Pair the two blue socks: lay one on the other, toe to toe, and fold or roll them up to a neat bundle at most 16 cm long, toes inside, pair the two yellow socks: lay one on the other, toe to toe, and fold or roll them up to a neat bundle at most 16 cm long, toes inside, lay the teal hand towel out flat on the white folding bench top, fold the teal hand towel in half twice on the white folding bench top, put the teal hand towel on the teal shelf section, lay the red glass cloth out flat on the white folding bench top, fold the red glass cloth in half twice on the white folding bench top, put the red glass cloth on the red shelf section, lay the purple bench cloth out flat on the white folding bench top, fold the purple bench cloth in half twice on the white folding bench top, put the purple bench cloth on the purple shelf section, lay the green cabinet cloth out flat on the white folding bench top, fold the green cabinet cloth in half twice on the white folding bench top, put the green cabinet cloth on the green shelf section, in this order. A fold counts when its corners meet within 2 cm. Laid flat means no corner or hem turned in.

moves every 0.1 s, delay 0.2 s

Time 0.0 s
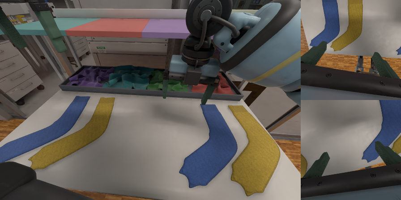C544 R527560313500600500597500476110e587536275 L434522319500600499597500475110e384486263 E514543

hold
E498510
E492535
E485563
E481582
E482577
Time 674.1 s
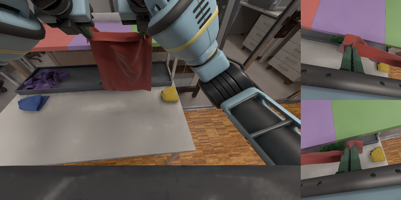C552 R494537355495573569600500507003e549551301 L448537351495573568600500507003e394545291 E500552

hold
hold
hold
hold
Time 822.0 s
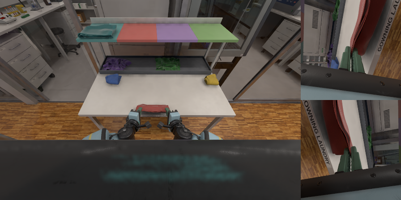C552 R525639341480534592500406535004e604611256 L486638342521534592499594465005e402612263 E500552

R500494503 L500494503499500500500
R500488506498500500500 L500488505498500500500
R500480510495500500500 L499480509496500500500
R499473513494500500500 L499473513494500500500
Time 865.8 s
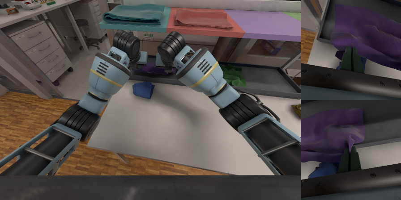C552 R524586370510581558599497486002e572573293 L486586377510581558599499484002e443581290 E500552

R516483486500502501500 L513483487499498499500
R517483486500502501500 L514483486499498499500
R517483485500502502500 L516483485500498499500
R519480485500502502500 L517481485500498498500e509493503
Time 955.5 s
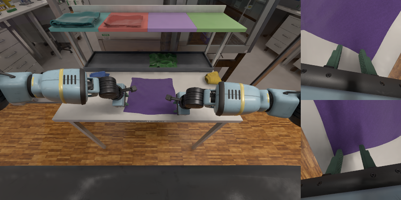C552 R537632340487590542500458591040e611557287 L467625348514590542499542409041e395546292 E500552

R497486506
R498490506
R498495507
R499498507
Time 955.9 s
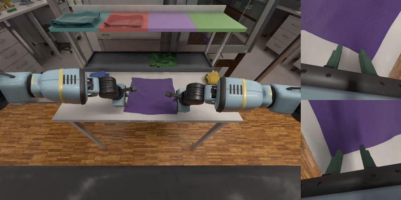C552 R536627342486590542501458591040e610555287 L467625348514590542499542409041e395546292 E500552

R499498508
R500498506
R500499504
hold
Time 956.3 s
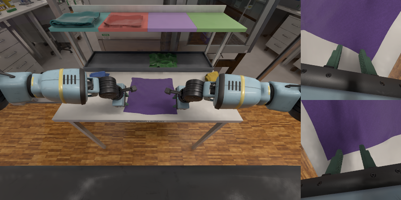C552 R535626345486590542501458591040e609554288 L467625348514590542499542409041e395546292 E500552

hold
hold
hold
R500500500
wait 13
R500502500 L500502500
R499504499 L499505500
R499508498 L499509500
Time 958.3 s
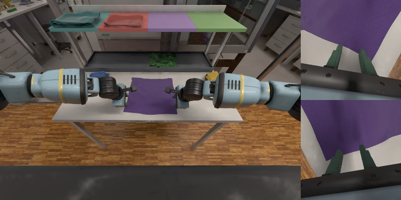C552 R535626346486590542501458591040e608554289 L467625348514590542499542409041e395546292 E500552

R499510497 L499511501
R500511497 L499512501
R500510497 L499512501
R500509497 L500510500
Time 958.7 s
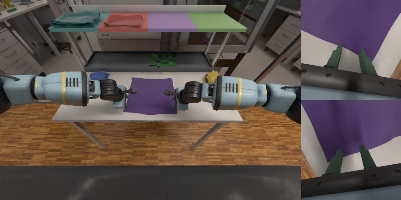C552 R535629345486590542501458591040e608555289 L466629348514590542499542409041e396548292 E500552

R499506498 L500506500e503500502
R500503499
hold
hold
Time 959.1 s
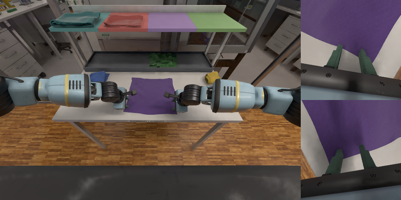C552 R535632344486590542501457590040e608557289 L466632349514590542499542409040e396550293 E500552

hold
R500503499 L500504499
R501503497 L500503496
R501504494 L501504493
R501504491 L501504490
R501504489499500499500e502498499 L501504486
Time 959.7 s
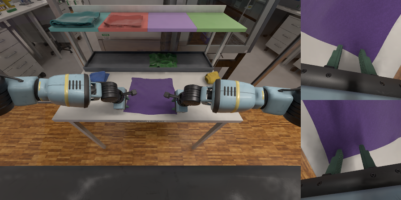C552 R535632344486590542501457591040e608557288 L466632348514590542499542409040e396549293 E500552

R502504488 L501505484
R502504486 L500505483
R502505485 L500505481
R502505485 L500506481
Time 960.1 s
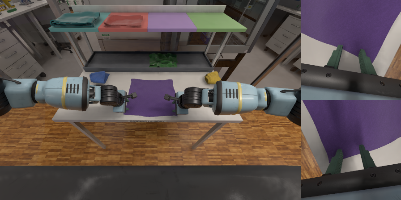C552 R535632340487590542501458591040e609557288 L467632343514590542499543410039e395550292 E500552

R502505485 L500506482
R502506486 L500507482
R502506487 L500507483
R502506488 L500507485
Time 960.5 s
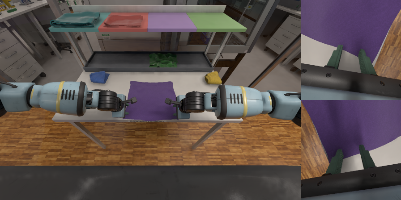C552 R535632334487590542501458591039e612558286 L467632336514590542499543410039e392551290 E500552

R501506489 L501507487
R501506492 L500508490499500501500
R501507494 L499508493
L499508495
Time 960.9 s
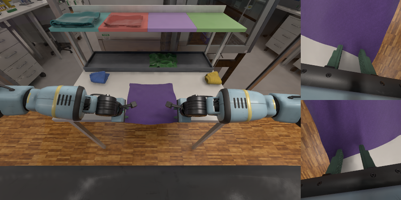C552 R536632330487590542501457590039e613558285 L468632330514590542499543410039e391552289 E500552

hold
hold
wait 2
R502501498501499501500 L499502497501500498500
R502495497504498503500 L498495496504501496500e491498493
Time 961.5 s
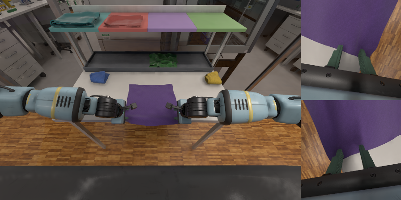C552 R536632329487590542501457590039e613558284 L468632329513590542498543410038e391552289 E500552

R502488497508498504500 L498489496507502496500
R501485495510498504500 L499485496509502496500
R501491491511498502500 L499492491510501497500
R500497489512499501500 L499497488512501499500
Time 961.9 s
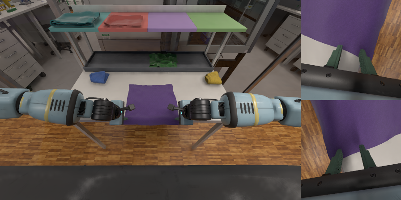C552 R536630327483586547501452588040e617558281 L467629328518586547499548412041e388551287 E500552

R500501484513500500500 L500501484513501500500
R500501480514500500500e504516491 L500501482514500500500
R500502478515500500500 L500502479515500500500
R500502480515500500500 L500502479515500500500
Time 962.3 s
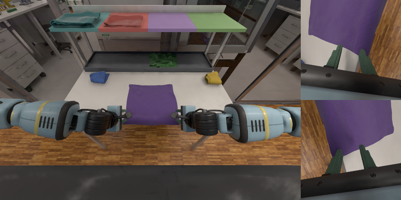C552 R537627323480577561500438578040e620563277 L467627323521577560499562422041e383556282 E500552

R500502483514500500500 L500502482514500500500
R500503487513500500500 L500503488513500500500e503519495
R500506492512500500500 L500506493512500500500e505517497
R500509496512500500505 L500509496512500500505e506518496
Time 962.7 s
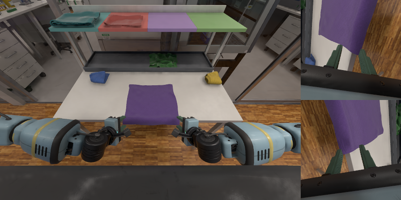C552 R537627314480562576500422563040e621571272 L467628314521562575499577437041e383566279 E500552

R500512498511500500500 L500512498512500500500e507519495
R500514499511500500500 L500514498511500500500e507520496
R500515498510500500500 L500515498510500500500e508519496
R500514498509500500500 L500515498509500500500
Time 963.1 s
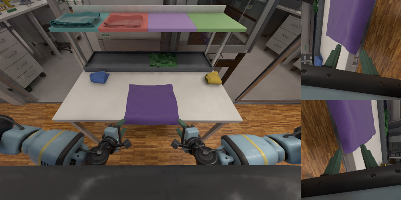C552 R537631311480548586500413549045e620578269 L467631312521548585499587452046e385574277 E500552

R500510499507500500500 L500511499507500499500
R500509499504500500500 L500509499504500500503
R500504500502500500503
L500501500500500500497
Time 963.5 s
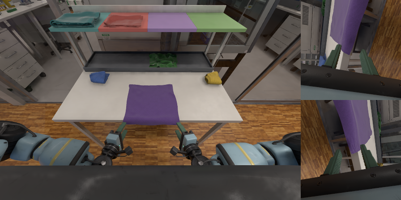C552 R537637311480536591500407537045e617584267 L467637311521536591500593463046e388581275 E500552

R500500500500500500495
hold
hold
hold
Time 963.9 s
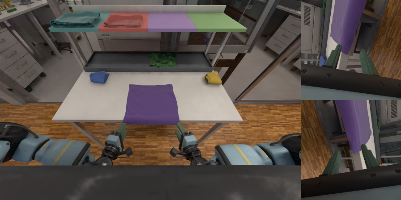C552 R537638311480534592500406535044e617585267 L467638311521535591499594465045e388582275 E500552

hold
R500500503 L500500503
R500501507500500500504 L501500506
R499501511 L501500511501500500500
R499500515e497495507 L502500514501500500504
R499499516e497494508 L502500516
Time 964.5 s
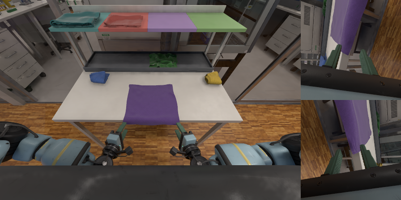C552 R537638312480534592500406535047e617585267 L467638313521535592499594465045e388582275 E500552

R499500515 L502500515500500500497
R499501512 L502500512
R500499509501500500492 L501499508500500500494
R500498504 L500498504
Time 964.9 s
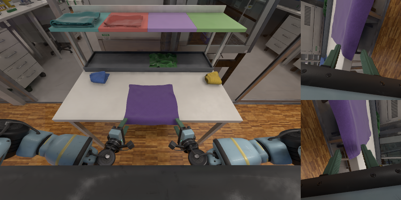C552 R536638318480534592500406535047e616583270 L468638319521534592499594466046e389581277 E500552

R500497500500500500489 L499496501500500500493
R500495499 L500495499e499496503
R500494499500500500493 L500494498500500500494
R500494499 L500495499
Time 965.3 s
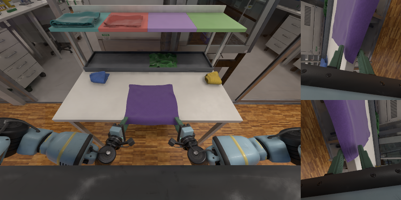C552 R536637321480533592500406534033e615583270 L468637321521534592499594466033e389580277 E500552

R500495499500500500492 L500496499500500500492
hold
R500500499500500500493 L500500498500500500492
R500501498
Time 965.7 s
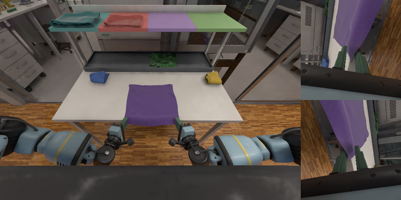C552 R536634320480534592500406534018e616582270 L468634321521534592499594466019e389578278 E500552

R500502498500500500496 L500502498500500500496
R500502498
R500502499500500500497 L500501499
R500501499 L500501499
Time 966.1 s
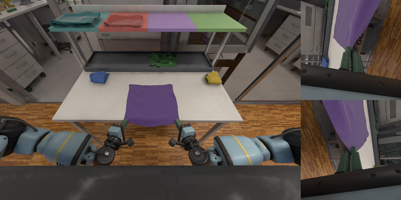C552 R536634320480534592500406534004e616582270 L468635320521534592499594466003e389578278 E500552

R500503499499500500505
hold
R500500500500500500495 L500500500500500500495
hold
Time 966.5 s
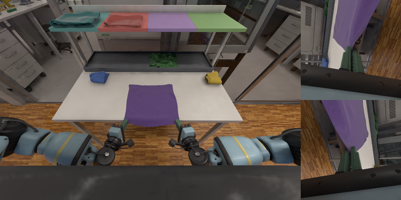C552 R536635319480533592500406534004e616583270 L468635319521534592499594466003e389579278 E500552

R500501499
hold
hold
hold
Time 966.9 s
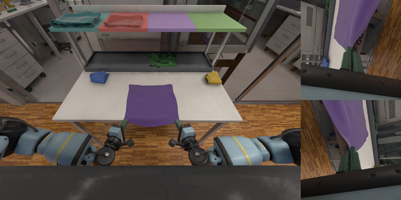C552 R536634319480532593500406533002e616583270 L468634320521533592500594467002e389579278 E500552

hold
L500504499
hold
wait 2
R501501500498499499500 L500501500498500500500
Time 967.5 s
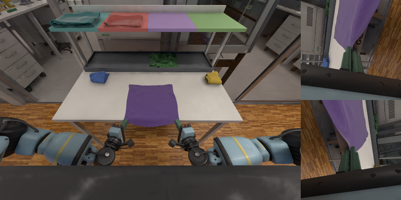C552 R536634319480532593501406533002e616583270 L468635320521532592499594467002e389579278 E500552

R501499501497499499500 L500498500497500500500
R501494501495500500500 L500494501495500500500
R501489502494500500500e504487505 L499489503494500500500
R501484504494500500500e505483506 L499484504494500500500
R501482504493500500500e506483505 L499481505493500500500
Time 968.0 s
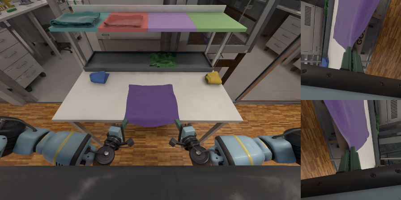C552 R536633319480536591500407537002e617581270 L468633320521536591499593464002e388578278 E500552

R501479504493500500500e506481504 L500479505493500500500e494477505
R501477505492500500500 L500477505492501500500e494475505
R501475506492500500500 L500475506492500500500e494475504
R500475505492500500500 L500474506492500500500e494475504
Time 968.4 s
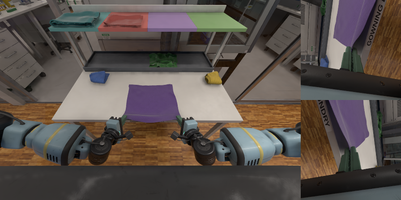C552 R537626321480545587500411545002e620574272 L468625322521544587499589455002e385570279 E500552

R500470506492500500500 L500470507492500500500
R500467506491500500500 L500466507491500500500
R500460508490500500500 L500460508490500500500
R499456509490500500500 L500456509490500500500e496459501
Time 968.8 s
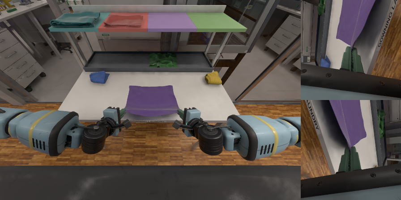C552 R537614323480555581500417556002e622564274 L467614324521554581499583444002e382559281 E500552

R500455509490500500500 L500455509490500500500e498458500
R500456508491500500500 L500457508490500500500e498462498
R500456507492501500500 L500457507491500500500e499466496
R499457506492501500500 L499457506493500500500e500469495
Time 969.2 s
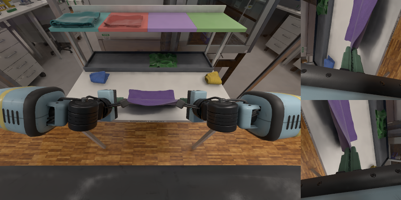C552 R537596327480565573500426567002e624549276 L468596328521565573499575433002e380542281 E500552

R499458506493500500500 L499458506493500500500
R500462505493500500500e497474500 L499462505493500501500
R500462504494500500500 L500462503494500500500
R500467502494500500500 L500467501494500500500
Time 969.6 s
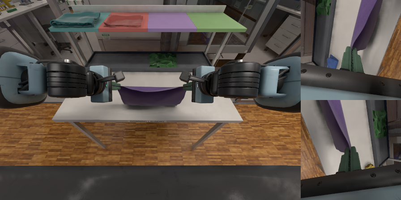C552 R536577330480573565500434575002e623536277 L467577331521573565499566425002e380529279 E500552

R500472499494500500500 L500471499494500500500
R500474497495500500500 L501473496495500500500
R500476493495500500500 L501476493495500500500
R500478490495500500500 L501479490495500500500
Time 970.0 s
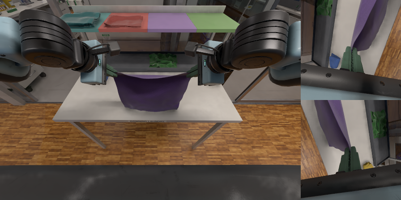C552 R537563331480579558500441580002e622528277 L467563332521579558499559420002e381521278 E500552

R500484489495500500500 L500484489496500500500
R500491488496500500500 L500490488496500501500
R500496486496500500500 L500496486495500500500
R500499483495500500500 L500500483495500500500
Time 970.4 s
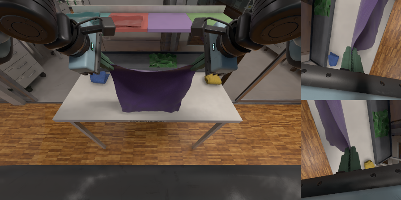C552 R536554327480583552500446584002e621523277 L468554328521583552499554416002e382516277 E500552

R500502481495500500500e502494496 L499502481496500500500e498495494
R500503480496500500500 L499503480496500500500
R501504483496500500500 L500504483496500500500
R501504488497500500500 L500504488496500500500
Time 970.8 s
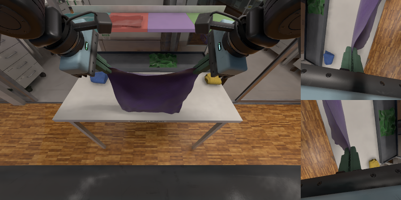C552 R536553320480586547500452588002e621521275 L467553321521586547498548413002e381514275 E500551

R500509494497500500500 L500509494
R500514497 L500514498498500500500
R500521498498500500500 L500521499498500500500
R500526499498500500500 L500526499498500500500
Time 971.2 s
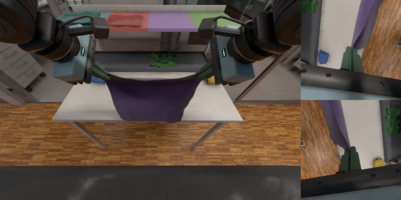C552 R537555314480588543500456590002e622521274 L467554315521588543498544410002e380514274 E500552

R500527499 L500527499
R500525500499500500500 L500525499499500500500
R500520499 L500521499e501506503
R500513499499500500500 L501514499
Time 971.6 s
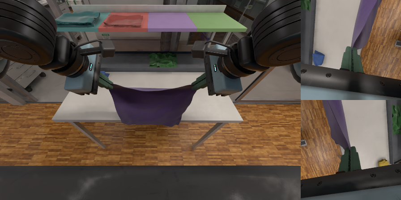C552 R537565314480589541500458591002e623526275 L467564315521589541498542409002e380519276 E500552

R500507500 L501507499
R500504500 L500504499499500500500
hold
hold
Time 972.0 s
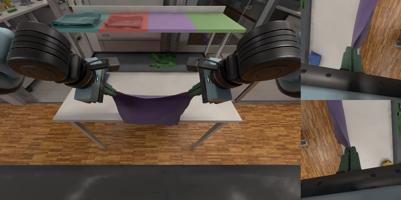C552 R536573314480589540500459591002e623530276 L468572315521589540498541409002e380522277 E500552

hold
hold
hold
hold
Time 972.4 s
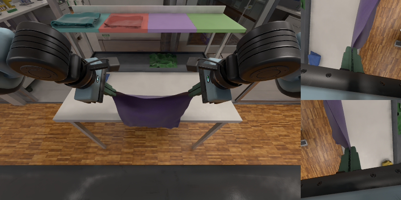C552 R536572314480589540500459591002e623529276 L468572315521589540498541409002e380522277 E500552

hold
hold
hold
hold
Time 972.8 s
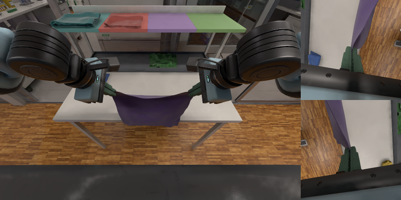C552 R536572314480589540500459591002e623529276 L468572315521589540498541409002e380522277 E500552

hold
hold
hold
hold
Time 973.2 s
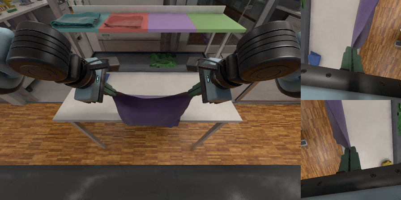C552 R536572314480589540500459591002e623529276 L468572315521589540498541409002e380522277 E500552

R500502504 L500502504
R501505509501500500500 L500505509501500500500
R501509514 L500508515
R501511518501500500500 L499510520502500500500
R500512522502500500500 L499513522
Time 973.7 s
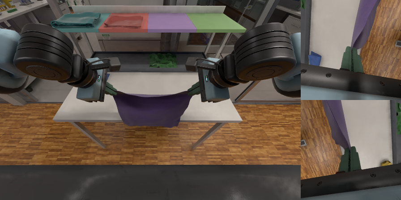C552 R537574317480589541500458591002e623530276 L468574317521589540498542409002e380523278 E500552

R500513524502500500500 L499514523502499500500
R500514525502500500500 L500514524502499500500
R501514525502500500500 L500513525502500500500
R501515526502500500500e495506506 L500514527502500500500e506506507
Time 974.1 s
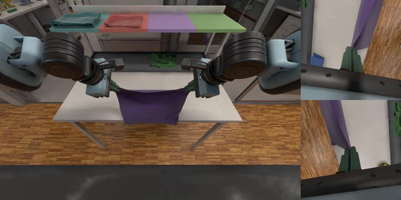C552 R537579326480588543500456590002e622534278 L467579327520588543499544410002e381526280 E500552

R500515527502500500500e494505507 L500515529502500500500e507505508
R500515529503501500500e493507508 L500515529502500500500
R500515529 L500514529502500500500
R500514527502500500500 L500514528502500500500
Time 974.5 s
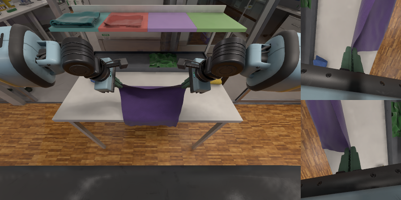C552 R537585337480587545500454589002e619536281 L468585338520587545499546411002e384528283 E500552

R500512526 L500513527502500500500
R500510525502500500500 L500511525502500500500
R500509525502500500500 L500508524502500500500
R500508525502500500500 L500508525502500500500
